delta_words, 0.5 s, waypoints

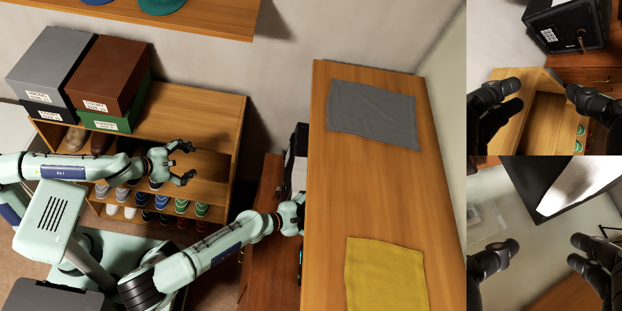R 370 1042 458, 90 28 33, -14 -53 84, 65, tips 0 -45 177, 15 44 178, -15 43 178. L -84 992 609, 67 57 48, 20 48 -85, 56, tips 0 39 176, 15 -40 178, -15 -40 178. Camera 1398, 6 84 54, 100 -7 0

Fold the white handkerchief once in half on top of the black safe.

R right 16 down 17 near 9 tipaway 15 ccw 3 tipleft 5 close 16t500508500i500492500m500494500 L right 80 down 10 near 17 tipaway 14 cw 18 close 11t500495501i500506500m500506500
